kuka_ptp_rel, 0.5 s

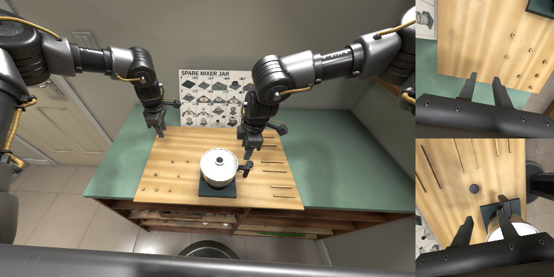R joints 111 16 -114 113 -66 12 94, 469 -120 164, 0 0 -100, -100 -1 0, 49. L joints 109 24 -123 93 -64 16 69, 566 223 145, 0 0 -100, -100 -1 0, 34. Torso joints 809. Base. Camera 128 3 621, 65 4 -76, 5 -100 0

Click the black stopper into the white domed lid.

R: PTP_REL {A1 -7.91, A2 4.17, A3 -4.90, A4 -5.19, A5 2.93, A6 -7.22, A7 -9.56}
R: GRIP(47.9)
L: PTP_REL {A1 0.00, A2 -0.08, A3 0.02, A4 -0.01, A5 -0.02, A6 0.00, A7 0.07}
